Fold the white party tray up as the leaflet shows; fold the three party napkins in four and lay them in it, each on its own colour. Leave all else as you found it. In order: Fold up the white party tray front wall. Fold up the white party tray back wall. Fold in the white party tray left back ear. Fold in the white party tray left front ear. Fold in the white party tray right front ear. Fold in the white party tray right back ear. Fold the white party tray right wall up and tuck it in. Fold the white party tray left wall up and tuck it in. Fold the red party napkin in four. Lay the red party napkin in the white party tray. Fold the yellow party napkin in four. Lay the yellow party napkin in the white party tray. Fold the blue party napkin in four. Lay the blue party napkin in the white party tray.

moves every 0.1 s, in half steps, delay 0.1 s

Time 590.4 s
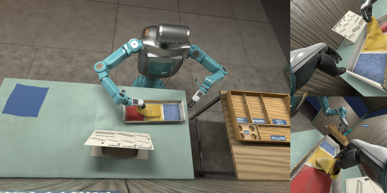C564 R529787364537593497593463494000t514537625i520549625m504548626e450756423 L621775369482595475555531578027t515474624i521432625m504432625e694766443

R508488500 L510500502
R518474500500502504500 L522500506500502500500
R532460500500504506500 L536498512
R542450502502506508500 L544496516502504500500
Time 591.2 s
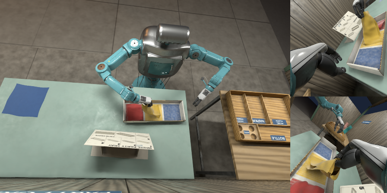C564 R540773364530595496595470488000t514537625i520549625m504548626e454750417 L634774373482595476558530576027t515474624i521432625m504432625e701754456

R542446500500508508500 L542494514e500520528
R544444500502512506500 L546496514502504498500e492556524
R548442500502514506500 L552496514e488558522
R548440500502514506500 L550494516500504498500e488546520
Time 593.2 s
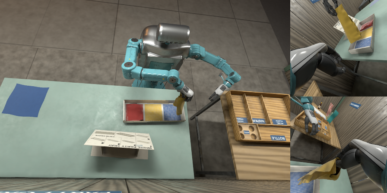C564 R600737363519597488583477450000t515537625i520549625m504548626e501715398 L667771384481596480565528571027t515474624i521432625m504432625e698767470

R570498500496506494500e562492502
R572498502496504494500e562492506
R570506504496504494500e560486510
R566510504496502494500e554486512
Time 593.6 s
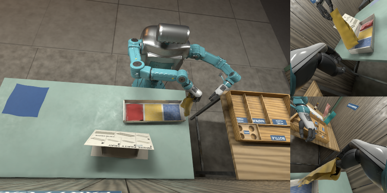C564 R615737363523596485580473447000t515537625i520549625m504548626e514713398 L667771384481596480565528571027t515474624i521432625m504432625e698767469

R554510504496500494500e544492510
R540510504e532502506
R524510502
hold
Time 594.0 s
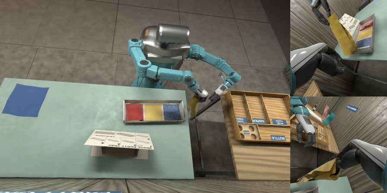C564 R626740364525595483579470447000t515537625i520549625m504548626e523711400 L667771384481596480565528571027t515474624i521432625m504432625e698768469

hold
hold
hold
hold
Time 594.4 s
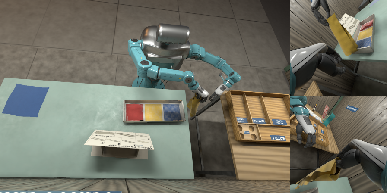C564 R627740364525595483579469447000t515537625i520549625m504548626e524711400 L667771384481596480565528571027t515474624i521432625m504432625e698768469

hold
hold
hold
hold
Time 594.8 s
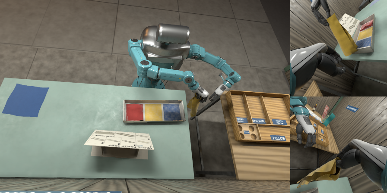C564 R627740364525595483579469447000t515537625i520549625m504548626e524711400 L667771384481596480565528571027t515474624i521432625m504432625e698768469

hold
hold
hold
hold
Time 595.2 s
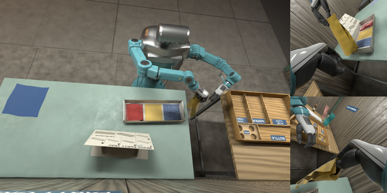C564 R627740364525595483579469447000t515537625i520549625m504548626e524711400 L667771384481596480565528571027t515474624i521432625m504432625e698768469

hold
hold
hold
hold
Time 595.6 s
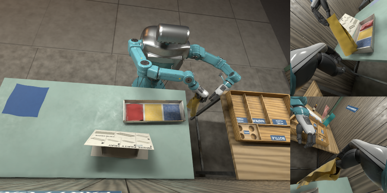C564 R627740364525595483579469447000t515537625i520549625m504548626e524711400 L667771384481596480565528571027t515474624i521432625m504432625e698768469

hold
hold
hold
hold
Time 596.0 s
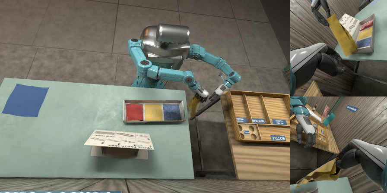C564 R627740364525595483579469447000t515537625i520549625m504548626e524711400 L667771384481596480565528571027t515474624i521432625m504432625e698768469

hold
hold
R504512502
R508526506498500498500
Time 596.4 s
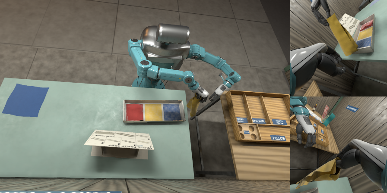C564 R627740364525595483579469447000t515537625i520549625m504548626e524711400 L667771384481596480565528571027t515474624i521432625m504432625e698768469

R508540508498498496500
R504546508498496496500
R502546506498494496500
R498544504498494496500
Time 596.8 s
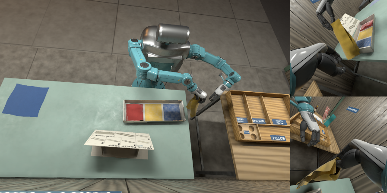C564 R628748365528594482580467449000t515537625i520549625m504548626e524715399 L667771384481596480565528571027t515474624i521432625m504432625e698768469

R486540500498494498500
R474534500498492498500
R460530500500490498500e452516490 L500500500
R452530500500490496500e444516490
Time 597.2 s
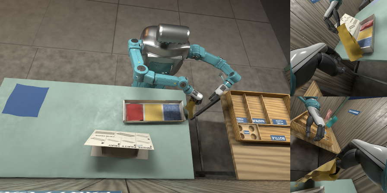C564 R625756366531593482581464454000t515537625i520549625m504548626e519720396 L667771384481596480565528571027t515474624i521432625m504432625e698768469

R452532498500490496500e444520492
R454536496498488498500e448524494
R458534496498488498500e452522496
R462536498500490496500
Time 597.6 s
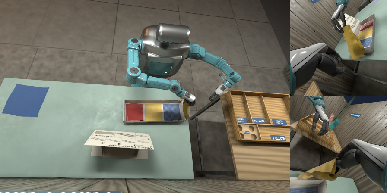C564 R615763365534593484584462461000t515537625i520549625m504548626e508724395 L667771384481596480565528571027t515474624i521432625m504432625e698767469

R464536496500490496500
R462536496498488498500
R462536498498488498500
R462538496500488496500
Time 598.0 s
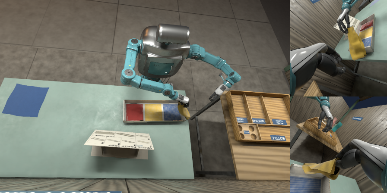C564 R607771365538591486586460468000t515537625i520549625m504548626e499729394 L667771384481596480565528571027t515474624i521432625m504432625e698768469

R462538496500488496500
R460536498500488498500e464518506
R460534500500488498500e466524508
R460534500500488498500
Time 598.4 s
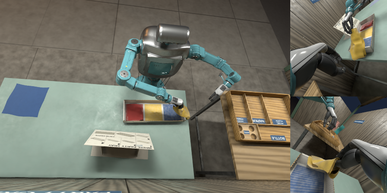C564 R599778364541590489587457476000t515537625i520549625m504548626e491734395 L667771384481596480565528571027t515474624i521432625m504432625e698768469

R460534498498488498500
R458534498500486498500
R456528496500486498500
R456524498500488498500
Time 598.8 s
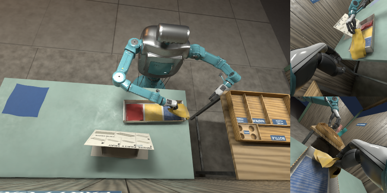C564 R590785364544590493588456484000t514537625i520549625m504548626e483745398 L667771384481596480565528571027t515474624i521432625m504432625e698767469

R456520498498490498500
R454518496498490498500
R452516496500490500500
R450516498500492500500
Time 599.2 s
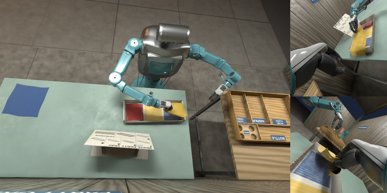C564 R581789364545589495588454491000t514537625i520549625m504548626e477755402 L667771384481596480565528571027t515474624i521432625m504432625e698767469

R448514498500492500500e472512516
R448510498500492502500
R450504496500492502500
R452502498502494502500
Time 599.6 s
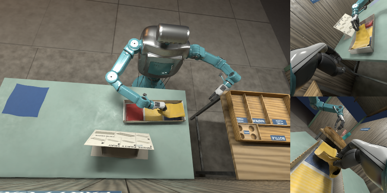C564 R570791363545589497589455496000t514537625i520549625m504548626e471758406 L667771384481596480565528571027t515474624i521432625m504432625e698768469

R450502498
R448498498500498502500
R448500498500498502500
R450500498500498502500
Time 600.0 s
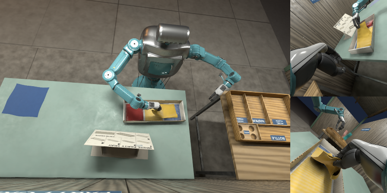C564 R559791363544590499590456498000t514537625i520549625m504548626e466759410 L667771384481596480565528571027t515474624i521432625m504432625e698768469

R450498498500498504500
R450494498500496504500e478486514
R450496498e478486512
R450496496500498504500
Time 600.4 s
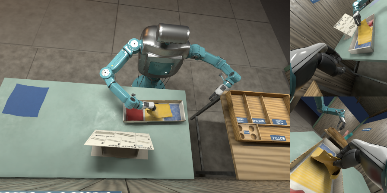C564 R549791363543591500591457500000t514537625i520549625m504548626e461758413 L667771384481596480565528571027t515474624i521432625m504432625e698768469

R448494496
R448488498500498504500
R450488500502498506500
R454486500500498506500
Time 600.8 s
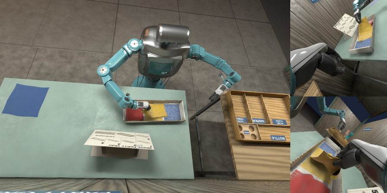C564 R538789362540592500592460501000t514537625i520549625m504548626e456756416 L667771384481596480565528571027t515474624i521432625m504432625e698768469

R462486500500498504500
R472490498
R486494498500500502500
hold
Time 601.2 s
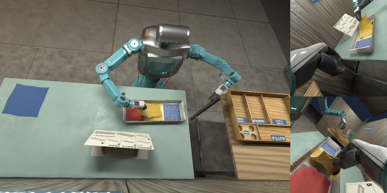C564 R530787362538593500593462502000t514537625i520549625m504548626e454754419 L667771384481596480565528571027t515474624i521432625m504432625e698768469

hold
hold
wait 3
R506504500500498506500
R514508502500498512500
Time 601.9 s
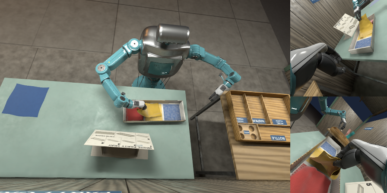C564 R530787362537593500593463502000t514537625i520549625m504548626e454754419 L667771384481596480565528571027t515474624i521432625m504432625e698768469

R526514502500496518500
R534518502498496524500e524478472
R536516504498496528500
R536512504498496528500
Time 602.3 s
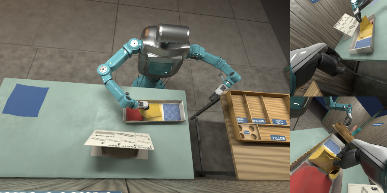C564 R535790363523597501597477504000t514537625i520549625m504548626e457751414 L667771384481596480565528571027t515474624i521432625m504432625e698768469

R538510506498496526500
R538508506498498526500
R540506506498498528500
R540506506498496528500
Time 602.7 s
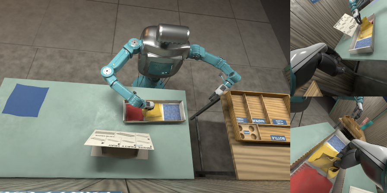C564 R543792364504600500600496507000t514537625i520549625m504548626e464747408 L667771384481596480565528571027t515474624i521432625m504432625e698768469

R538508506498496528500
R536512506496498526500
R536516506496498526500
R536518506496498526500
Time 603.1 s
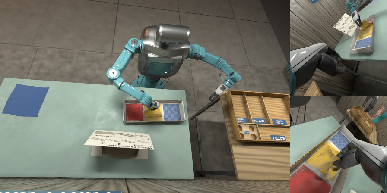C564 R550794365484599498598516509000t514537625i520549625m504548626e474742401 L667771384481596480565528571027t515474624i521432625m504432625e698768469

R536518506498496528500e562478476
R534520506498496528500e566478478
R532522508496498528500
R532524508496498526500
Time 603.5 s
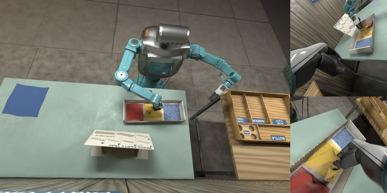C564 R556798366464593496593536511000t514537625i520549625m504548626e487738396 L667771384481596480565528571027t515474624i521432625m504432625e698768469

R532526508496498526500
R532530508496498526500
R530532508496496526500
R524534506496498524500
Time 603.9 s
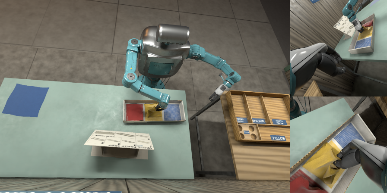C564 R562804367447585493584553511000t514537625i520549625m504548626e502737393 L667771384481596480565528571027t515474624i521432625m504432625e698768469

R520530504496498520500
R516522504498498514500
R508512504
R502504502500500502500
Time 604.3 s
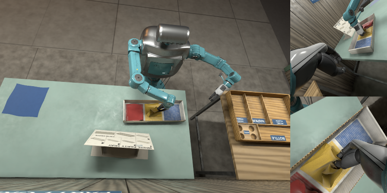C564 R566809368437577491576564511000t514537625i520549625m504548626e514740393 L667771384481596480565528571027t515474624i521432625m504432625e698768469

hold
hold
hold
Rt502518494i500490496m500495497
Rt502508497i500499499m500503498
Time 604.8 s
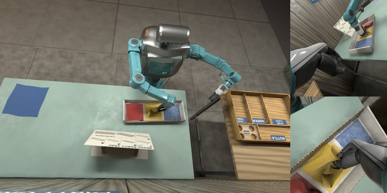C564 R566809368436577491576564511000t514537625i520549625m504548626e515740394 L667771384481596480565528571027t515474624i521432625m504432625e698768469

Rt501497499i500510501m500512500
Rt501494499i500513500m500514500
Rt501492500i500515499m500512500
Rt500495500i500508499m500505499
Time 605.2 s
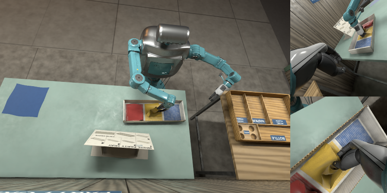C564 R566809368436577491576564511010t515534624i521558626m504560626e515740394 L667771384481596480565528571027t515474624i521432625m504432625e698768469

Ri500503500m500501500
hold
R498500498i500499500
R496502494i500499500
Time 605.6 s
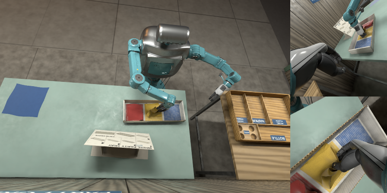C564 R566809368436577491576564511017t515531624i521564625m504563625e515740394 L667771384481596480565528571027t515474624i521432625m504432625e698768469

R496502488
R500500482
R502498478500502500500
R502500476
